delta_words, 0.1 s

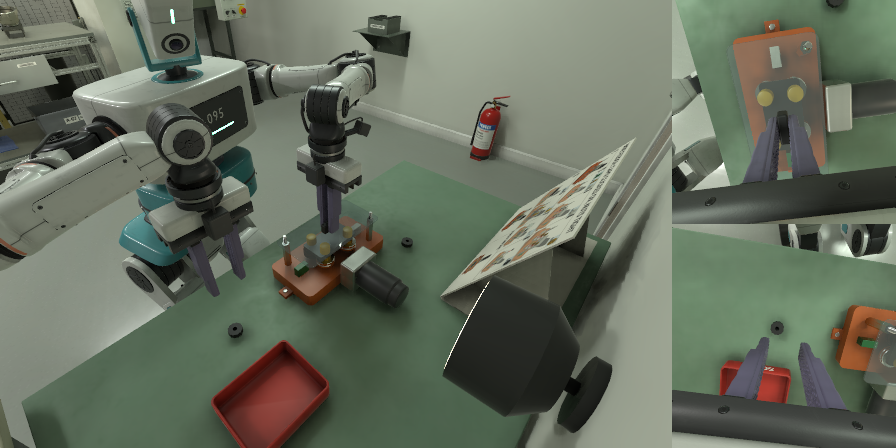R -190 432 380, 0 100 0, 69 0 73, 40. L -18 464 563, 0 100 0, 73 0 -68, 13. Base. Camera 575, -1 64 77, 100 1 0

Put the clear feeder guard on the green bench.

R right 0 L left 1 up 5 near 1 close 5 B500500500
